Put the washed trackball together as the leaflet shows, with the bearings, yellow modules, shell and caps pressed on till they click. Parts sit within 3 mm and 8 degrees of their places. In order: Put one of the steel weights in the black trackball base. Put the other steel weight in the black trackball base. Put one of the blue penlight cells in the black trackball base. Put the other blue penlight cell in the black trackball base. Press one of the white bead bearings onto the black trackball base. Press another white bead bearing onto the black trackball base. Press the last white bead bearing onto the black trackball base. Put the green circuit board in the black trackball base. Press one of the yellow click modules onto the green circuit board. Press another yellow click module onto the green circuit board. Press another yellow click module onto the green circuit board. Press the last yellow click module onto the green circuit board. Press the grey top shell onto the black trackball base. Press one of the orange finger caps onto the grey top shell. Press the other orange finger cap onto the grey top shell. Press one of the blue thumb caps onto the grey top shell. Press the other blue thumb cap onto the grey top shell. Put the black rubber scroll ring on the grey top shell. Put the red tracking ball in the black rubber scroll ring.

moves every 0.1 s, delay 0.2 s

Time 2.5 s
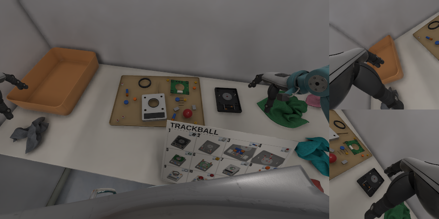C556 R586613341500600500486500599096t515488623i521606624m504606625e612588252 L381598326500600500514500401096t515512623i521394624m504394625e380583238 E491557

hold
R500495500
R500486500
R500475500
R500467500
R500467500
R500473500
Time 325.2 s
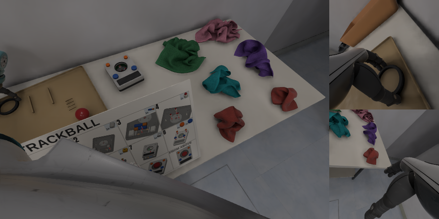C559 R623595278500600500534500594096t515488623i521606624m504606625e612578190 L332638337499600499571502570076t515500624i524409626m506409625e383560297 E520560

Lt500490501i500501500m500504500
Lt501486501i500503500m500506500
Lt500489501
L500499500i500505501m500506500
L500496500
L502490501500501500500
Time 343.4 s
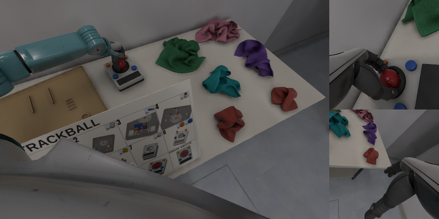C559 R623595278500600500534500594096t515488623i521606624m504606625e612578190 L447628387500600501488501401049t515486624i524423625m506423625e396564309 E520560

Lt500506500i500492500m500492500
hold
hold
hold
hold
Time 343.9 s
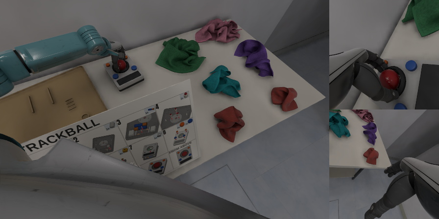C559 R623595278500600500534500594096t515488623i521606624m504606625e612578190 L447628387500600501488501401063t515492624i524414625m506414625e396564309 E520560

Li500499500
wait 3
L500496499
L499489497
L499475488
L499463477t500503500i500497500m500497500
L499458463t500508500i500492500m500491500
L498461453t500514500i500488500m500486500
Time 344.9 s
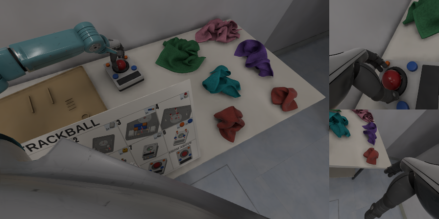C559 R623595278500600500534500594096t515488623i521606624m504606625e612578190 L447620383500600502488502401064t515493624i524413626m506414625e391560306 E520560

L498473453t500515499i499488500m500483500
L499485459t500511498i499492499
L499495473i500494499
L499499486i500497499
hold
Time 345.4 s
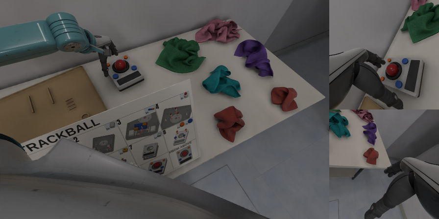C559 R623595278500600500534500594096t515488623i521606624m504606625e612578190 L446605362500600502488502401096t515510623i523398626m506394626e380549298 E520560

hold
L500500500500500500500
hold
hold
hold
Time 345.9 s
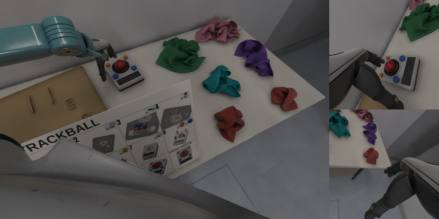C559 R623595278500600500534500594096t515488623i521606624m504606625e612578190 L446605359500600502489502401096t515512623i524395624m506394626e380549297 E520560

hold
hold
hold
hold
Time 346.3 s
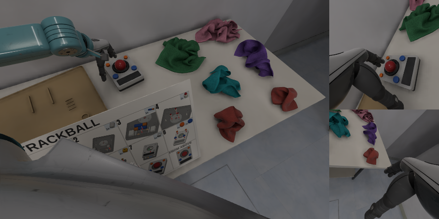C559 R623595278500600500534500594096t515488623i521606624m504606625e612578190 L446605359500600502489502401096t515512623i524395624m506394626e380549297 E520560

hold
hold
hold
hold
hold
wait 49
done
